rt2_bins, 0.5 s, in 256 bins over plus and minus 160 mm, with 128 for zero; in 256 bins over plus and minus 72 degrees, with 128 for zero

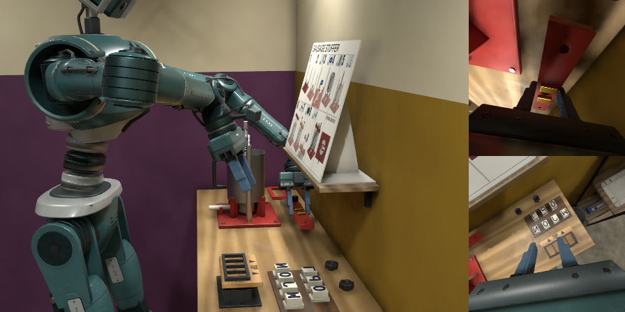R 425 -188 1041, 41 -6 -91, -15 -99 0, 40. L 552 240 844, 8 -48 -87, 99 17 0, 40. Base. Camera 504 -1284 1326, -10 98 -20, 100 9 -1

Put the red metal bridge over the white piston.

0 128 128 128 128 128 128 163 120 142 164 128 128 128 186 128 128 128
